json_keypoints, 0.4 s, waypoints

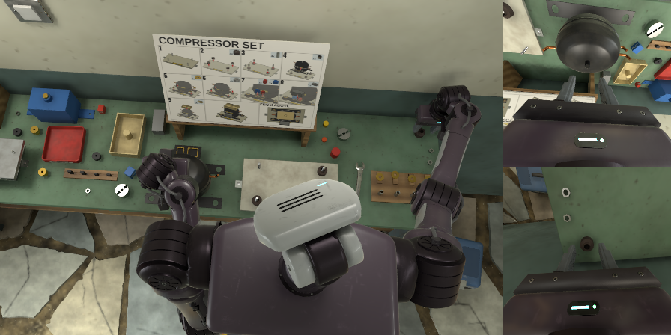R 579 -438 49, 0 1 -100, 0 100 1, 44. L 359 309 212, 41 0 -91, 0 100 0, 44. Base. Camera -20 76 1339, 32 2 -95, 6 -100 0
{"right": {"points": [579.6, -438.4, 169.3, 579.4, -469.3, 49.1, 579.2, -405.8, 49.5]}, "left": {"points": [310.1, 308.7, 321.5, 358.8, 340.9, 211.9, 358.9, 276.6, 211.9]}, "base": [0.0, 0.0, 0.000]}

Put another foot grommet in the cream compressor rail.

{"right": {"points": [580.4, -435.4, 169.7, 580.4, -466.3, 49.5, 580.1, -402.8, 50.0]}, "left": {"points": [310.8, 309.6, 321.2, 359.5, 341.6, 211.5, 359.6, 277.3, 211.6]}, "base": [0.2, 0.0, 0.000]}
